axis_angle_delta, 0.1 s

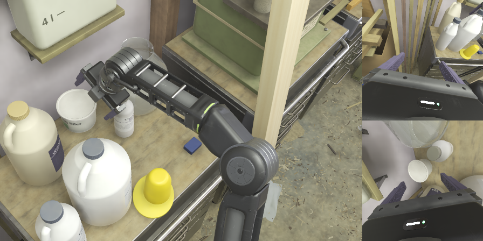R 356 -721 198, 35 -32 -88, -66 59 -47, 110. L 376 -2 228, 42 -70 -57, -84 -54 3, 110. Camera 226 -75 1064, -10 -55 -83, -99 4 10

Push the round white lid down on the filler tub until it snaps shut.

done
